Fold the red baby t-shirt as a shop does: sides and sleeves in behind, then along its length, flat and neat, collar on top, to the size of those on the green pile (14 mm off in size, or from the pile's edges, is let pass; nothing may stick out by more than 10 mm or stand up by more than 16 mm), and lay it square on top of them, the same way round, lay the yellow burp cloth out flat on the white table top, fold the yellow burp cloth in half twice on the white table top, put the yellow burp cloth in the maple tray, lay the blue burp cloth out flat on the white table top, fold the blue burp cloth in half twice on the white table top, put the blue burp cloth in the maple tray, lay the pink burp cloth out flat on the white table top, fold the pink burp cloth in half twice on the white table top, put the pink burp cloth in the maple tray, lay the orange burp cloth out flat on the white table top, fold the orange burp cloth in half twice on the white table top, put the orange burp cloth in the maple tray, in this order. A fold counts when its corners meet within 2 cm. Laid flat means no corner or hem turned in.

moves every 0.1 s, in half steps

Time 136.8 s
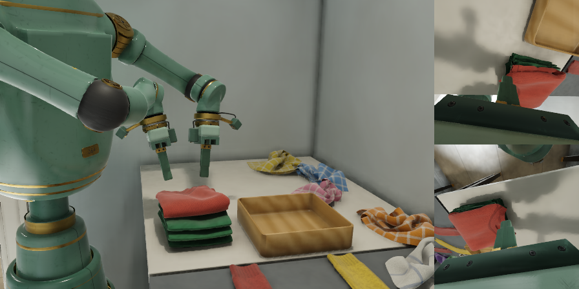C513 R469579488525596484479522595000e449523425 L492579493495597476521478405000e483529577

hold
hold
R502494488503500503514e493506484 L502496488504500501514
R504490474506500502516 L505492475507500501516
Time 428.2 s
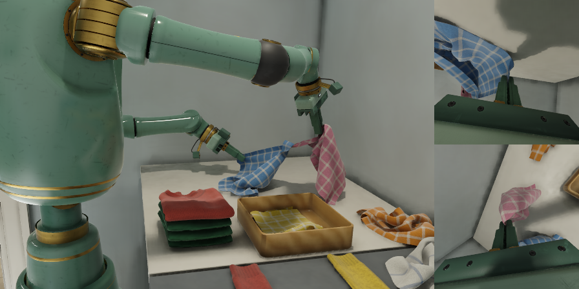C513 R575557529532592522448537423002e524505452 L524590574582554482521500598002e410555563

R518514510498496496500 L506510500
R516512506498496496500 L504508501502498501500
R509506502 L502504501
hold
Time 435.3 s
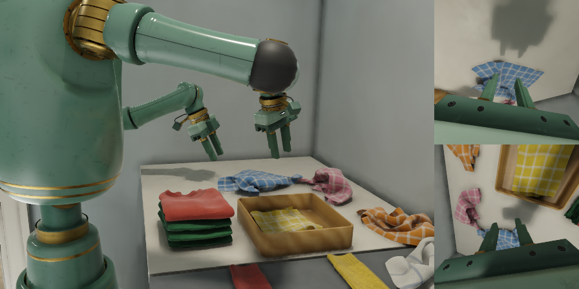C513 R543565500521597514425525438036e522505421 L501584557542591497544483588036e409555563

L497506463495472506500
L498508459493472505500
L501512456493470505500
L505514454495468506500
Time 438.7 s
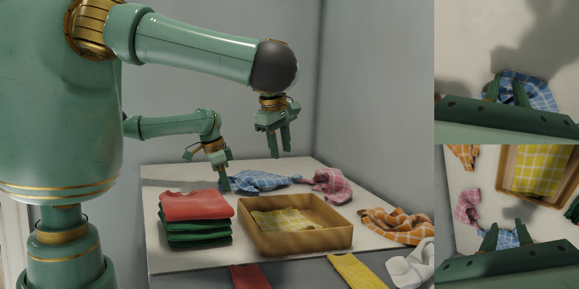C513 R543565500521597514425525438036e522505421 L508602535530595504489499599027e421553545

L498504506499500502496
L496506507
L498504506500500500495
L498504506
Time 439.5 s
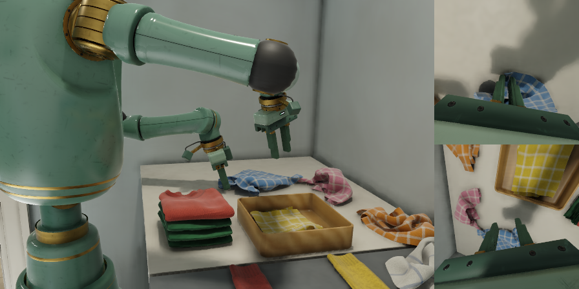C513 R543565500521597514425525438036e522505421 L508602537530595503489500599009e420553547

L498506506502500501497
L498506506
L496504505500500500495
L496504505
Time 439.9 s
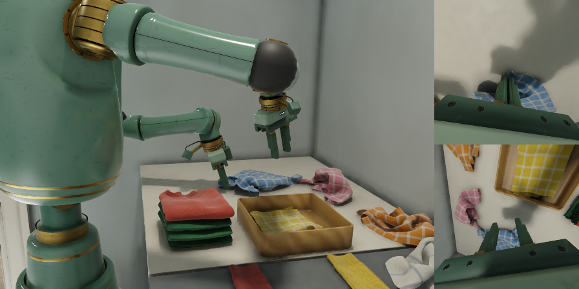C513 R543565500521597514425525438036e522505421 L508602538530595504489500599002e420553547

hold
L497506503
hold
hold
R497502503500508503500 L497502500502500501500
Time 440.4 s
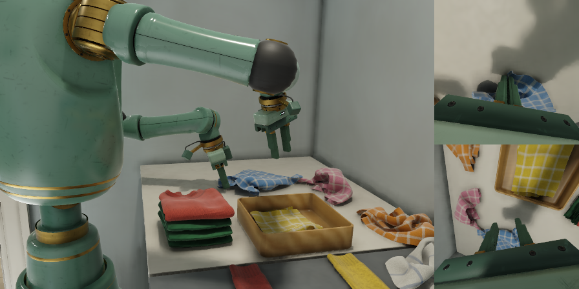C513 R543565500521597514425525438036e522505421 L508602538530595503489500599002e420553547

R493504505502516504500 L494498500503502503500
R493504505502518504500 L496494499503504503500
R490506505502520504500 L495490496503504500500
R490506505503522505500 L495488496503504500500
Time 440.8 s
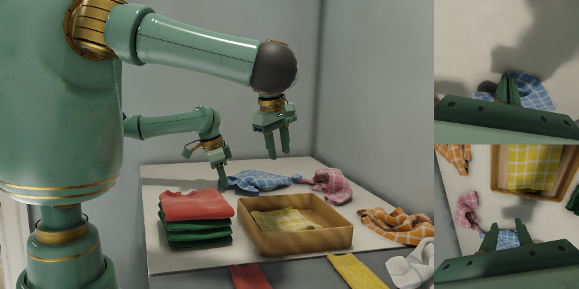C513 R542566501520597513418523448036e523506423 L507601538529596505491498600002e420554547

R489506504502522507500 L496488499504504501500
R488508505502524507500 L496486499504506501500
R488508505502526507500 L494486498504506501500
R486508507502528507500 L493488499504504501500
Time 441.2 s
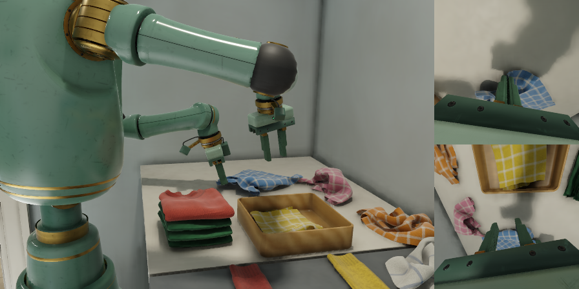C513 R539568502516598511408519466036e523507425 L506598537529595507495495600002e419554547

R486506507502530507500 L493490499504506501500
R486506504502530507500 L491492498504506501500
R487508502502532507500 L493492496506506500500
R486508504502530507500 L493494496507510501500
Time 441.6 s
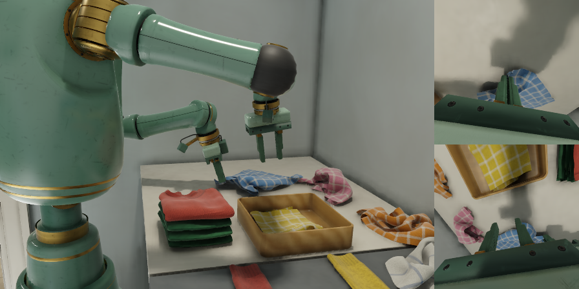C513 R536570503514599509402514490036e523507427 L504597537529595509500491600002e418555546

R485508506502528507500 L491498498506516502500
R486508504502528504500 L489500501506520502500
R486508504502526504500 L487500502509524502500
R486506504502524504500 L488500505510524503500
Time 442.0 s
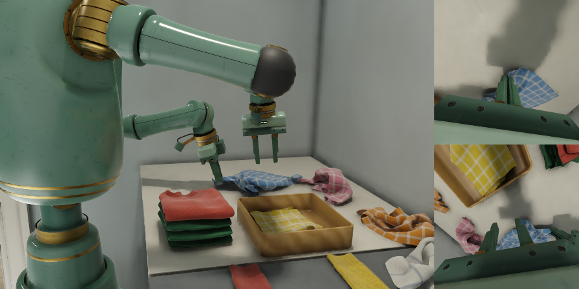C513 R533572504511599508401510511036e523508429 L502596537529595510514485598002e417555548

R487506502500526503500 L486498507509524505500
R486506501500526503500 L484498510507524504500
R485506503500526506500 L481498510509524502500
R485506503500524506500 L481500510509524502500
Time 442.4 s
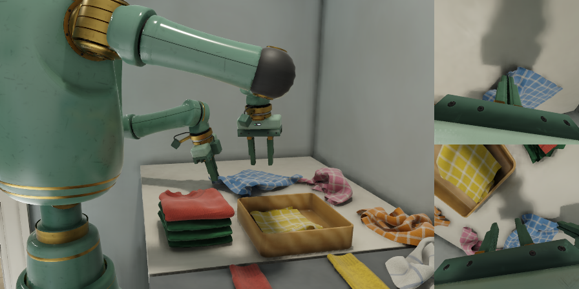C513 R530574505510599506405507531036e523508430 L499596539529595511532479592002e414556552

R486506501500524503500 L483500511507524504500
R486508501500524503500 L483500514507524504500
R487508502500524503500 L480500514509524502500
R487508502500524503500 L479500516509522502500
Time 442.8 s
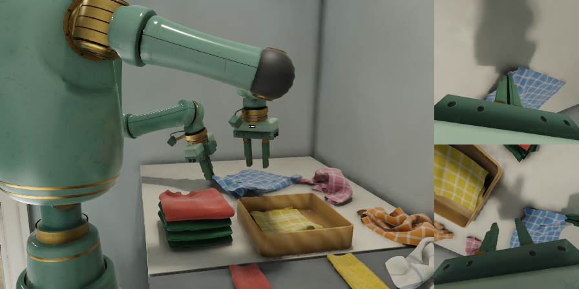C513 R528576506508600504413505548036e523509432 L495596542529595512549474583002e411556557

R486506501500522503500 L480500517507522504500
R487504500502522504500 L481500516507522504500
R489504501502520504500 L481498516507520504500
R492504501500518503500 L481498516506518502500e487496528
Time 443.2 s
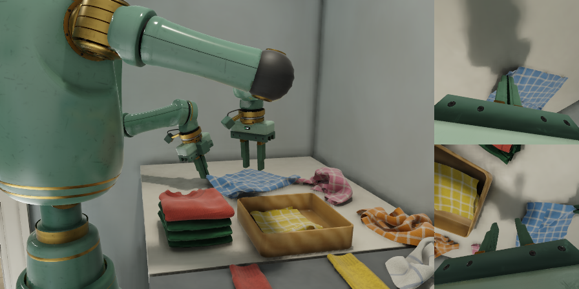C513 R525577506506600504422502562036e523510432 L491596546529595513563471573002e407557562

R492504501500518503500 L483498517506518502500
R492504501500518503500 L484500516506516502500
R490504499500516503500 L485500511506514502500
R492502501500514503500 L487500510504514501500
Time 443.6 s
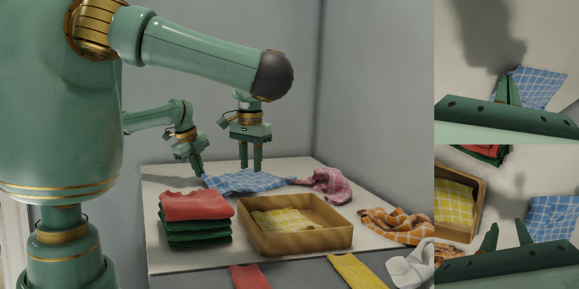C513 R523578506505600503431501572036e523510433 L487596549529595513571469563002e405556567

R492500501500512500500 L488500511504512501500
R496500499500506500500
hold
R500500500
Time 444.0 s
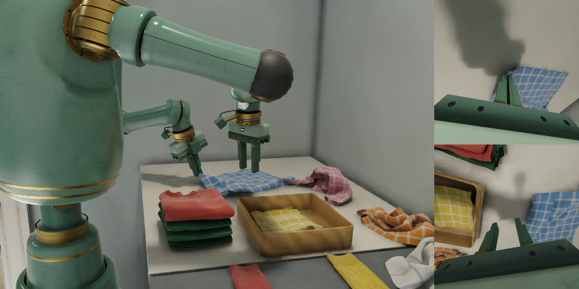C513 R522578506504600503435501576036e523510433 L486596551529595514575468558002e403555569

hold
R499500504500502500500
R503502521500506500500
R508504543500512500500 L498498499500502500500
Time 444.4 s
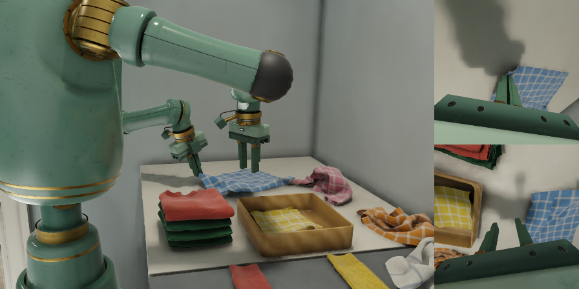C513 R522578507504600503436500577036e523510436 L486596550529595514575468559002e403555569

R512510560500518500500
R514514567500522500500 L499500502
R514520570501524498500
R513524571501526498500
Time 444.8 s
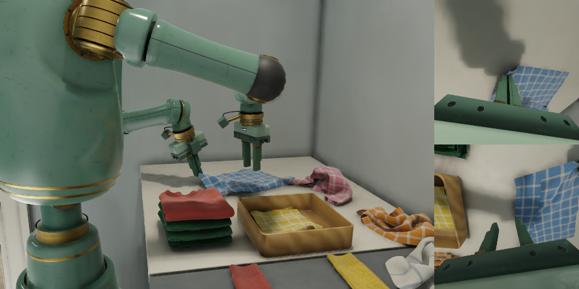C513 R526582523504600502450501587036e522513450 L486596551529595513575469558002e403555569

R514530567501526498500
R517534564501524498500
R515542557501518498500
R514546548501514498500
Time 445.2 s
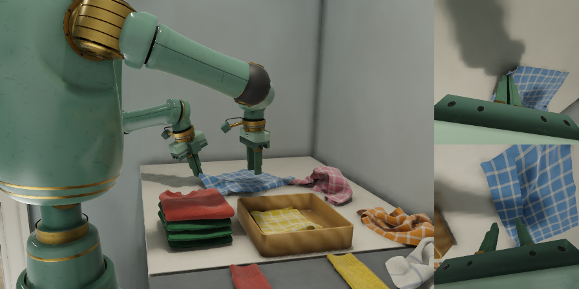C513 R529590537504600501466501594036e516517467 L486596551529595513575469558002e403555569

R512544539501512498500
R510540529501508498500
R507522516501504498500
hold
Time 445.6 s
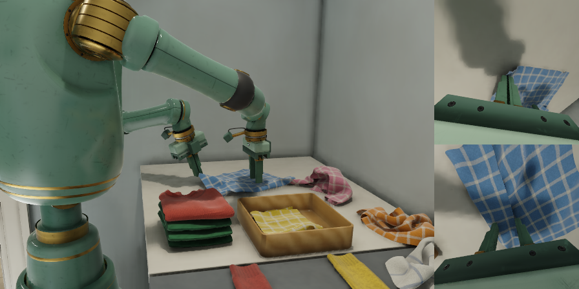C513 R531598543504600500472501596036e510521477 L486596551529595513575469558002e403555569

hold
hold
hold
hold
R497502500
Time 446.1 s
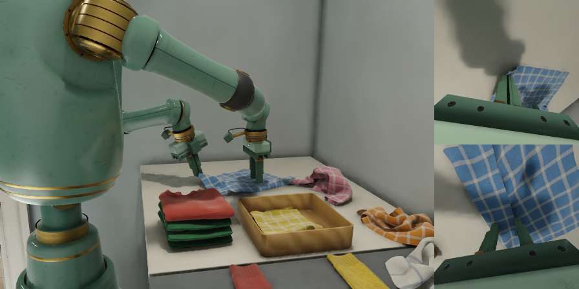C513 R531598543505600501472501596036e510521476 L486596551529595513575469558002e403555569

R497508503
R499512504
R499512504
R498512506503500500500
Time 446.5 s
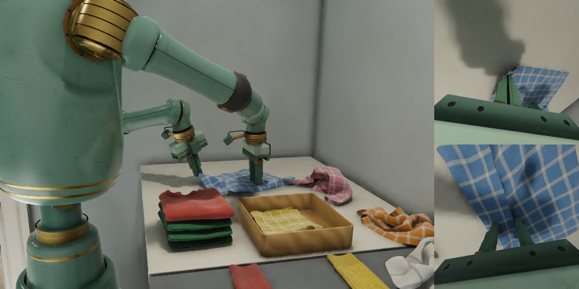C513 R531601544505600501472501596036e508522478 L486596551529595513575469558002e403555569

R498512506
R499510504
hold
R500502500
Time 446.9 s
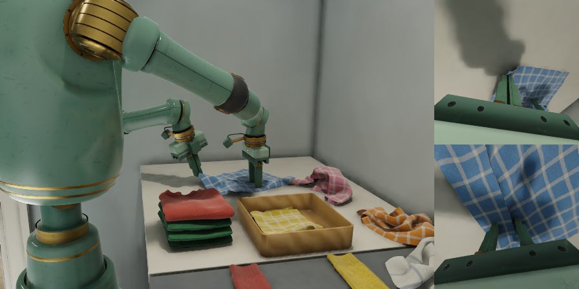C513 R531603545505600502472500596036e507523479 L486596551529595513575469558002e403555569

hold
hold
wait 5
R500504497500500500495
hold
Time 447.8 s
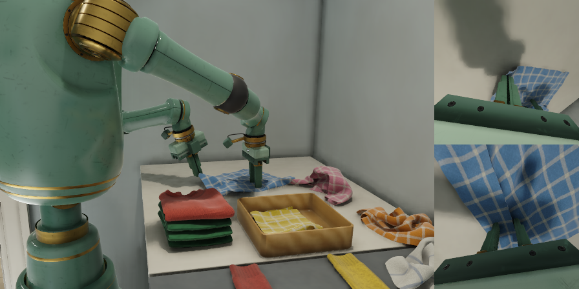C513 R531603545505600502472500596031e507523479 L486596551529595513575468558002e403555569

R501502496500502500496
R501502493
R501502493500500500495
R501502493
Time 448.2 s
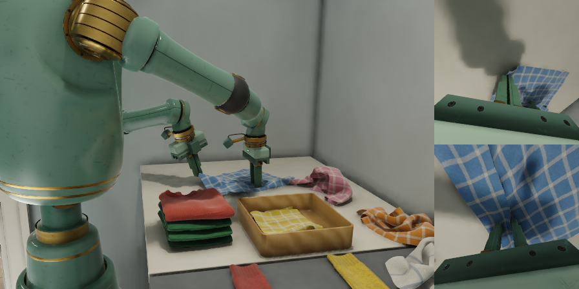C513 R531603544505600501473500596022e507523479 L486596551529595513575469558002e403555569

R501502493500500500496
R501504493
R501504493500500500495
R501502493
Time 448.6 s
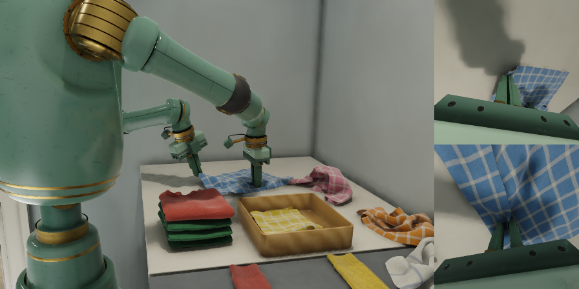C513 R532603543505600502473500596013e508523477 L486596551529595513575468558002e403555569

R501502493500500500497
R502502491
R502504491500500500497
hold
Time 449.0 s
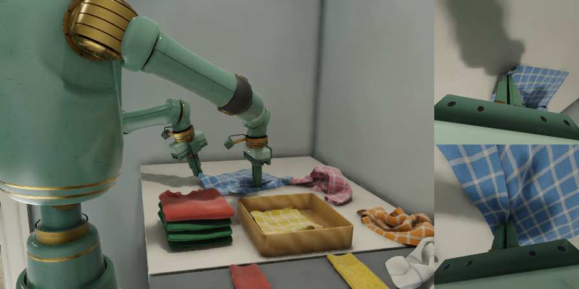C513 R532603542505600502473500596004e509523476 L486596551529595513575468558002e403555569

R501502496500500500495
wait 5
R500504497
hold
hold
R501494493500496500500
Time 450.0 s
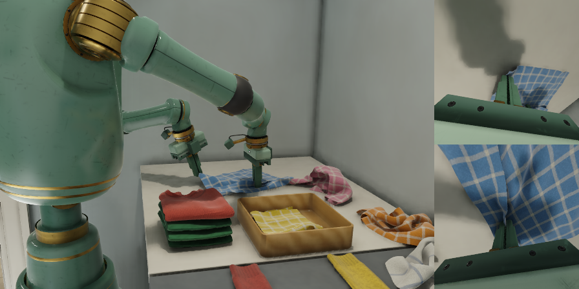C513 R532603542505600502473499596002e509523475 L486596551529595513575468558002e403555569

R502484488500494500500
R506476487498494499500
R505472488497492500500
R505474488499492502500
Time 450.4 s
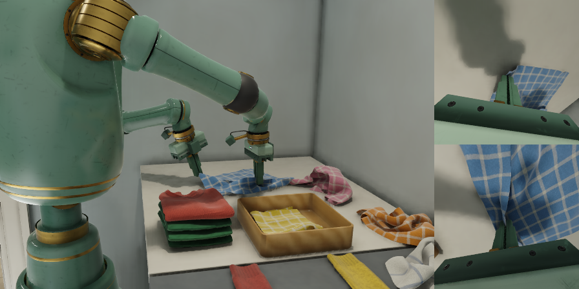C513 R533598539505600501467500595002e512522471 L486596550529595513575469558002e403555569

R505478491500494500500
R504486493500496500500
hold
hold
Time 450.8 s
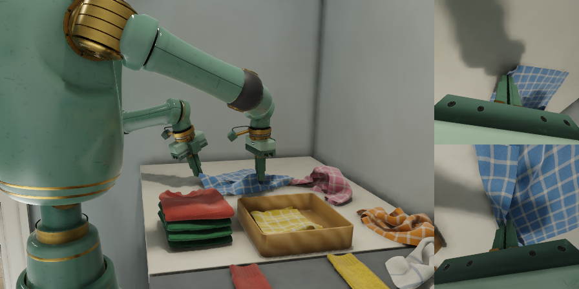C513 R534595538505600502464500593002e514520469 L486596551529595513575469558002e403555569

hold
R502484491496496499500
R506470481493494496500
R509464474491492495500
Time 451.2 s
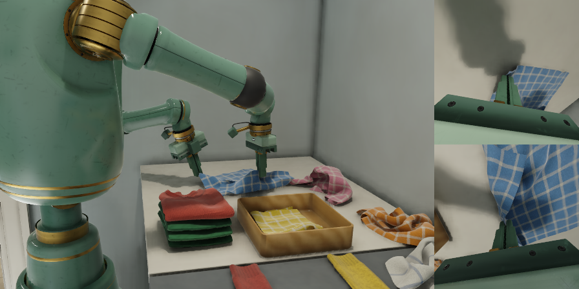C513 R534592536506600499462503593002e515518468 L486596551529595513575469558002e403555569

R510466467490488497500
R514482459490486497500
R516498456490486497500
R519516453490486497500
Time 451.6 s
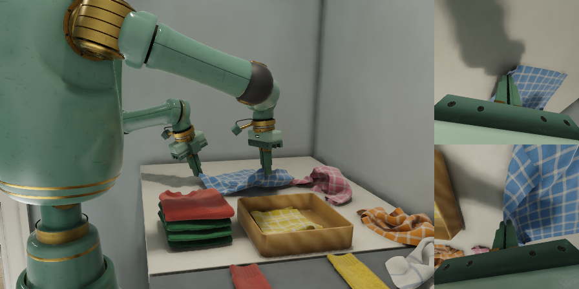C513 R537588527510599493454511588002e518516462 L486596551529595513575469558002e403555569

R522528453493486496500
R517534462502488501500
R512536471509492505500
R511534478510494506500
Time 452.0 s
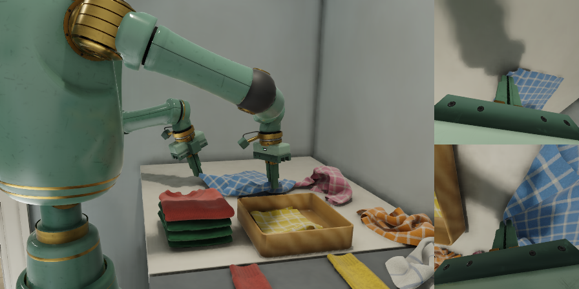C513 R542596518509599495446509584002e519519455 L486596550529595513575469558002e403555569

R507530482509496505500
R503518490
hold
R500498500
hold
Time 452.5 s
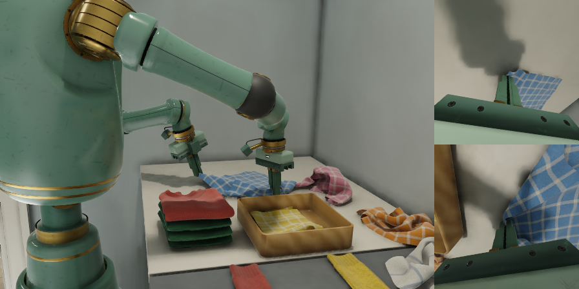C513 R542600516507600498445506583002e519521452 L486596551529595513575469558002e403555569

R500498500500500500515
R503500497500500500507
R504500493500498500516
R506500490
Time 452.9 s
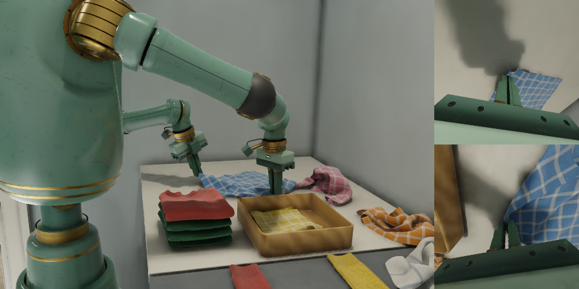C513 R543600516507600498444506583008e519521451 L486596551529595513575469558002e403555569

R508500488502500501522
R507500485
R507500485500500500500
R509498484
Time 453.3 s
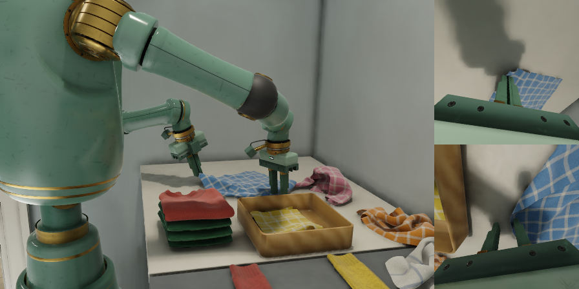C513 R545600513507600499444505583030e519521449 L486596551529595513575469558002e403555569

R510494485
R509480486
R506466490500498500500
R498460490502490501500
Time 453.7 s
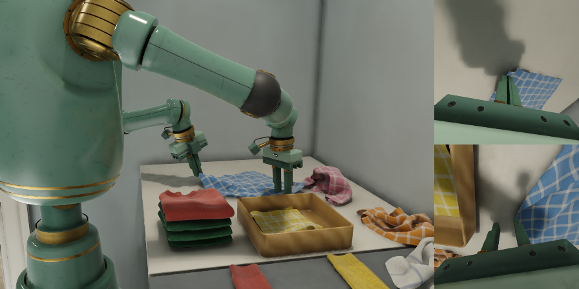C513 R547596510507600499444505583030e520519445 L486596551529595513575469558002e403555569

R488462492502480501500
R474464491503476503500
R463464487502476504500e509478468
R455464485502478504500
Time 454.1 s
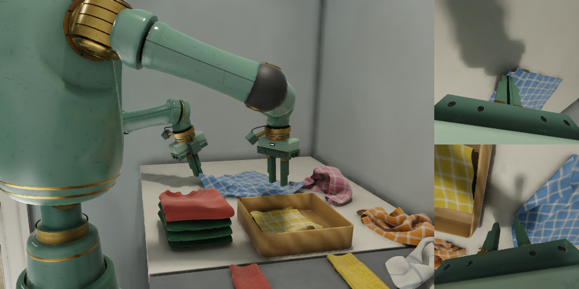C513 R542587508506600502431503572030e522515438 L486596551529595513575469558002e403556569

R448466487502480504506
R448472487502482504500
R454478490502486501500
R472488492500492500500
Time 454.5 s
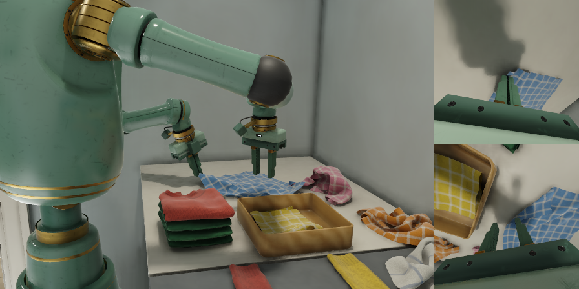C513 R531581505504600504422500562036e523512432 L486596551529595513575469558002e403556569

hold
hold
R500498500
hold
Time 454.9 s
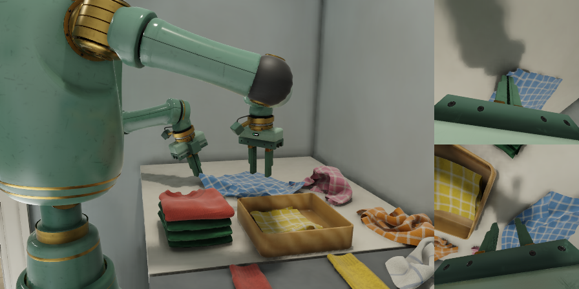C513 R530581505503600504421500561036e523512432 L486596551529595513575469558002e403556569

L500498500e493514471
Le486528439
Le487530426
Le489526423
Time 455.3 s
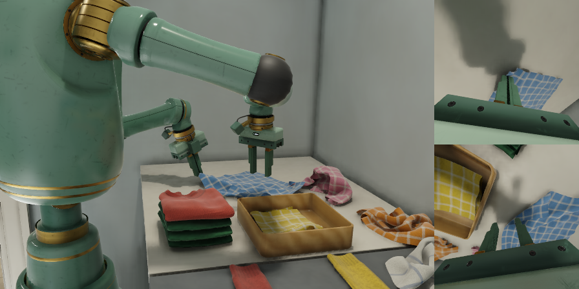C513 R530581505503600504421500561036e523512432 L486596550529595513575469558002e401560559

Le492520423
Le497512445
hold
hold
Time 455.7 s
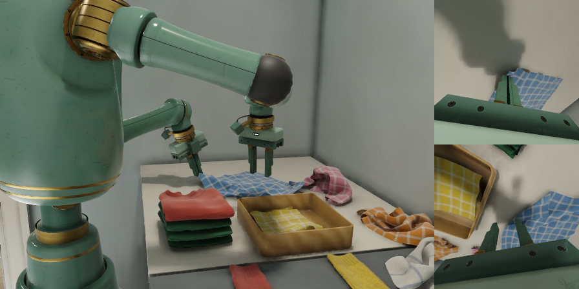C513 R530581505503600504421500561036e523512432 L486596550529595513575469558002e400563548

hold
R497500503500486500500
R495500503499472502500 L500500500498500499500
R493500505499466502500 L499500502497500497500
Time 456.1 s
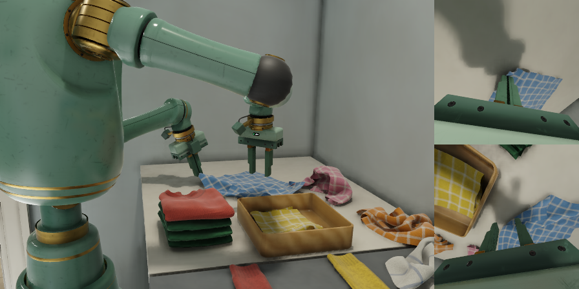C513 R530581505503600504416500555036e523512432 L486596551529595513575469558002e400563548

R493500505498460499500 L497500500497502497500
R492500506498456499500 L497500500497502497500
R494500508497454500500 L499500502497502497500
R492500509497450500500 L499502502497502497500
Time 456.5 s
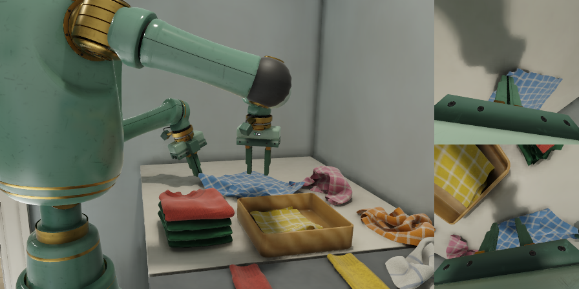C513 R528581507501600503402501522036e523513434 L486596551532594510575468558002e398563549

R489500509497446500500 L500502500497502497500
R488500508497444500500 L500500500497502497500
R489502509498442499500 L499498502495502496500
R489504509500440500500 L499500502495502496500
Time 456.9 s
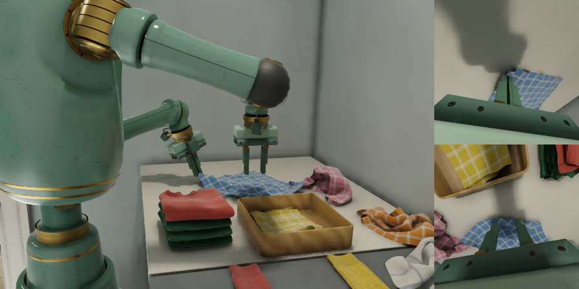C513 R526581509500600502402501479036e522514437 L486597551534594507575468558002e397563550

R488502511497438500500 L500500500497502497500
R487502512497436500500 L498500499497502497500
R487502512497436500500 L498500499495502496500
R484504513498436499500 L498500499495502496500
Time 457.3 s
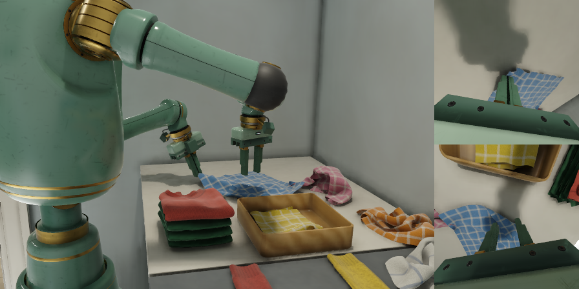C513 R523582511500600500424499435036e522516440 L486597551536593504575468558002e396564551

R484504513500436500500 L499500502495502496500
R483506514500434500500 L499500502495502496500
R484508516500436500500 L500500500495502496500
R484510516500438500500 L498502499
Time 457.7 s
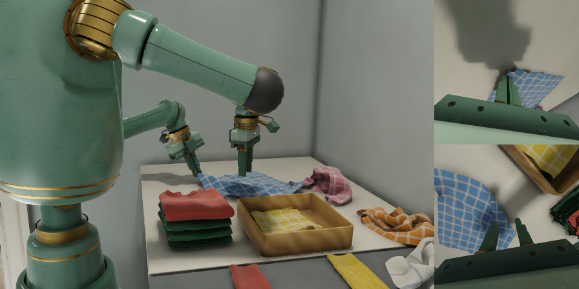C513 R520583514500600499459499409036e521518444 L485597551539592501575468558002e394564553

R484510516500438500500 L497502500497502497500
R484512516501438498500 L500500500495502496500
R485512518501440498500 L500500500495502496500
R483514517500444500500 L500500500497502497500
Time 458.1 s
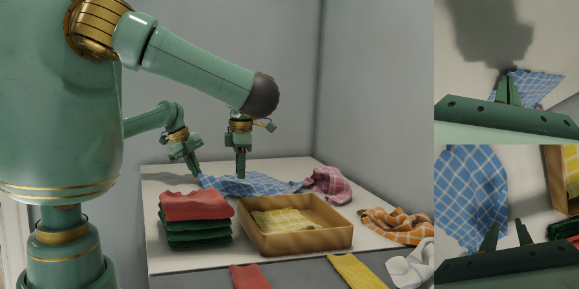C513 R517586519500600500511500401036e519521447 L485598551541591497575468558002e393564554

R483516514500446500500 L500498500497502497500
R483518514502448501500
R484520516500452500500
R484526513500456500500
